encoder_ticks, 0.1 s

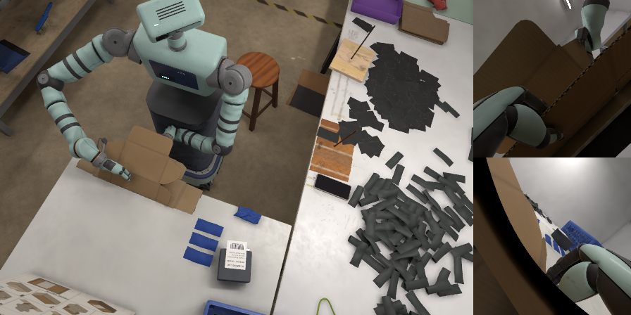R joints 63 59 -67 99 -64 32 113, 505 -75 798, 4 40 -92, 22 89 40, 0, tips 9 35 103, 17 47 105, 4 48 106. L joints 45 12 -99 88 -30 -133 153, 392 -36 756, 96 -7 -26, -26 2 -96, 0, tips 10 -32 104, 17 -42 104, 4 -42 104. Torso joints 175. Base. Camera 819 379 1992, -42 -4 -91, -30 95 10
2770,2716,1281,3169,1316,2412,3339,0,9,35,103,17,47,105,4,48,106,2560,2190,924,3054,1708,539,3788,0,10,-32,104,17,-42,104,4,-42,104,175,0,0,2048

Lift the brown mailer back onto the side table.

2873,2718,1112,3222,1122,2280,3627,6,16,29,106,18,48,106,4,48,105,2566,2186,928,3046,1713,549,3791,0,16,-58,92,16,-30,98,5,-32,100,175,0,0,2048
